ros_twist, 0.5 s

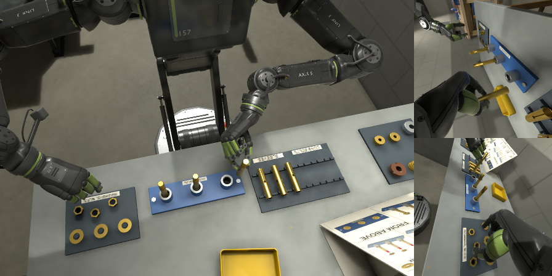R 416 -376 123, 0 0 -100, 50 87 0, 34, tips 15 13 124, 15 80 126, 6 43 74, -10 40 66, -21 39 60. L 456 28 137, 86 7 -50, -8 100 1, 3, tips 16 -35 124, 16 -60 126, 7 -45 63, -10 -43 55, -22 -41 51. Base. Camera 693 -129 786, -46 12 -88, 23 97 1

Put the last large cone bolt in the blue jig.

right_twist: {linear: {x: 0.000, y: 0.000, z: 0.000}, angular: {x: 0.00, y: 0.00, z: 0.00}}
right_gripper: {position: 0.034}
right_thumb: {thumb_x: 0.000, thumb_y: 0.000, thumb_z: 0.000}
right_index: {index_x: 0.000, index_y: 0.000, index_z: 0.000}
right_middle: {middle_x: 0.000, middle_y: 0.000, middle_z: 0.000}
right_ring: {ring_x: 0.000, ring_y: 0.000, ring_z: 0.000}
right_little: {little_x: 0.000, little_y: 0.000, little_z: 0.000}
left_twist: {linear: {x: -0.007, y: -0.064, z: -0.041}, angular: {x: 0.01, y: -0.29, z: 0.00}}
left_gripper: {position: 0.000}
left_thumb: {thumb_x: 0.000, thumb_y: 0.000, thumb_z: 0.000}
left_index: {index_x: 0.000, index_y: 0.000, index_z: 0.000}
left_middle: {middle_x: 0.000, middle_y: 0.000, middle_z: 0.000}
left_ring: {ring_x: 0.000, ring_y: 0.000, ring_z: 0.000}
left_little: {little_x: 0.000, little_y: 0.000, little_z: 0.000}
cmd_vel: {linear: {x: 0.000, y: 0.000}, angular: {z: 0.000}}
